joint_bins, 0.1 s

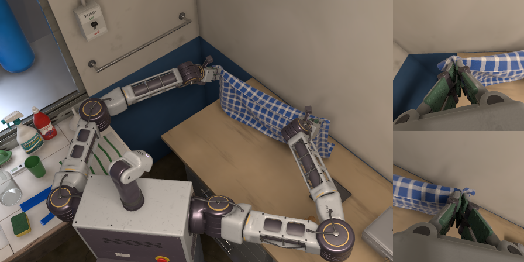R joints 70 107 -65 125 53 -62 64, 518 -598 289, 66 -43 -62, -54 -84 0, 3. L joints 98 4 -95 62 -110 45 -137, 787 -173 295, 66 -41 -62, -48 -88 7, 3. Torso joints 412. Camera -521 -360 1552, 61 15 -78, 13 -99 -8

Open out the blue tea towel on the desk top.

126 129 128 131 138 122 126 9 128 131 126 135 132 138 127 13 128
